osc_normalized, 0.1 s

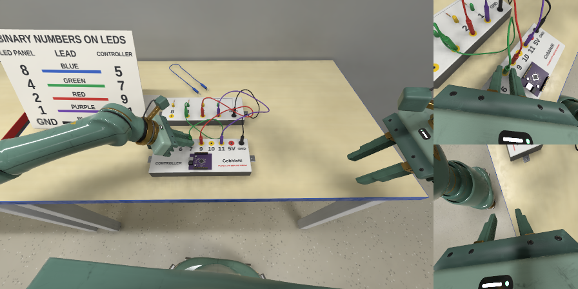R 367 -261 184, 0 35 -94, 100 0 0, 40. L 490 121 55, 37 -60 -71, -85 -52 0, 16. Base. Head 5 56. Camera 192 6 487, 56 5 -83, 9 -100 0

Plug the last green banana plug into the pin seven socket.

[0.000, 0.000, 0.000, 0.000, 0.000, 0.000, 0.27, -0.004, -0.003, -0.001, 0.000, 0.000, 0.000, 0.38, 0.000, 0.000, 0.000, 0.000, 0.000]
